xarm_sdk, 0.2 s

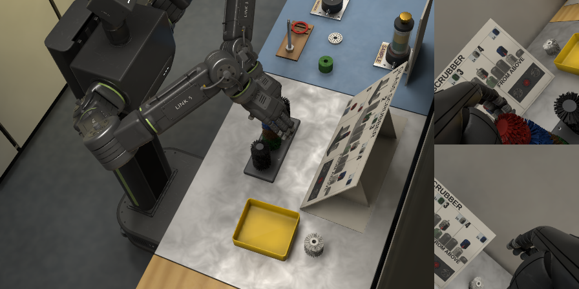R 554 -131 435, 0 0 -100, 100 0 0, 81, tips 13 -10 103, 18 89 104, 3 90 105, -11 90 102, -24 88 86. L 462 40 222, 0 1 -100, -98 20 0, 53, tips 13 -7 105, 20 -72 106, 5 -72 105, -8 -34 55, -18 -33 50. Base. Camera 889 -799 1555, -32 43 -84, 90 42 -13
right.set_servo_cartesian([553.5, -130.9, 435.2, -179.9, 0.0, 89.9])
right.set_gripper_position(850)
right.move_thumb(12.5, -10.4, 103.3)
right.move_index(17.8, 89.0, 104.3)
right.move_middle(3.3, 89.6, 105.3)
right.move_ring(-10.6, 89.9, 102.2)
right.move_little(-23.7, 87.8, 85.8)
left.set_servo_cartesian([462.1, 40.3, 221.8, 179.7, 0.5, -101.5])
left.set_gripper_position(556)
left.move_thumb(12.6, -6.7, 104.6)
left.move_index(19.5, -72.3, 105.8)
left.move_middle(5.4, -71.8, 105.2)
left.move_ring(-8.3, -33.5, 55.3)
left.move_little(-18.0, -32.8, 50.3)
base.move(0.0, 0.0, 0.0)

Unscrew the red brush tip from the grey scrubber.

right.set_servo_cartesian([554.0, -130.4, 435.1, -179.9, 0.0, 89.9])
left.set_servo_cartesian([462.8, 41.6, 221.5, 179.8, 0.1, -129.5])
left.set_gripper_position(554)
left.move_thumb(12.6, -7.0, 104.6)
left.move_middle(5.4, -71.6, 105.2)
left.move_ring(-8.3, -33.6, 54.5)
left.move_little(-17.8, -32.8, 50.4)
base.move(0.1, 0.1, 0.0)
